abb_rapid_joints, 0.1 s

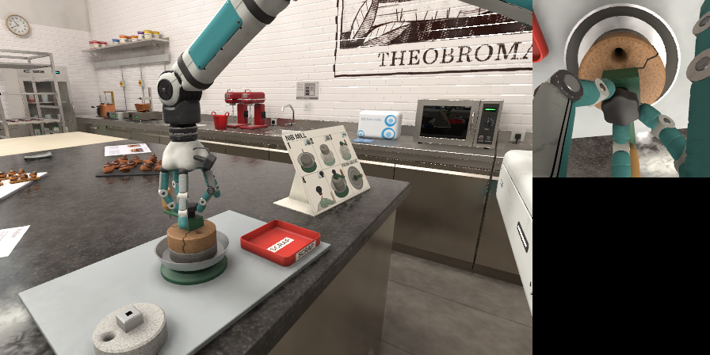R joints 0 52 73 -1 55 -19, 718 -2 165, 0 -1 -100, 94 34 -1, 31, tips 0 -23 147, 98 -31 142, 14 19 147, -14 19 146, -89 -29 145. Torso joints 867. Camera 229 457 411, 51 -82 -27, -85 -53 -1
MoveAbsJ [0.1,52.4,72.8,-0.7,54.9,-19.5], vmax, fine, tool0;
g_MoveTo 31.1;
Set_thumb [0.0,-23.3,146.6];
Set_index [97.5,-31.3,141.7];
Set_middle [14.1,18.9,146.7];
Set_ring [-14.0,19.1,146.5];
Set_little [-89.4,-29.2,144.7];
Set_torso [867.3];

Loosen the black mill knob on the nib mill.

MoveAbsJ [0.0,52.4,72.7,-0.7,54.9,-19.5], vmax, fine, tool0;
g_MoveTo 29.6;
Set_thumb [0.0,-23.5,146.7];
Set_index [98.5,-31.8,141.2];
Set_ring [-14.1,19.0,146.5];
Set_little [-89.1,-29.1,144.9];
